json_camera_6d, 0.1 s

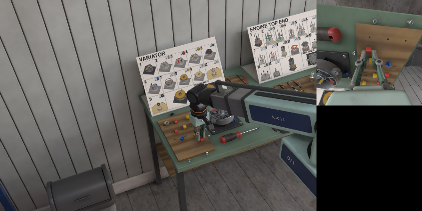R 185 133 1568, 11 78 61, -89 35 -29, 13. Base. Camera 1120, -11 -78 -62
{"arm": {"position": [0.185, 0.133, 1.568], "rotation": [0.447, 0.512, -0.733, -0.888, 0.354, -0.295], "gripper": 0.013}, "base": [0.000, 0.000, 0.000]}

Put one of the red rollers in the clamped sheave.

{"arm": {"position": [0.195, 0.109, 1.564], "rotation": [0.396, 0.532, -0.749, -0.912, 0.324, -0.252], "gripper": 0.007}, "base": [0.000, 0.000, 0.000]}
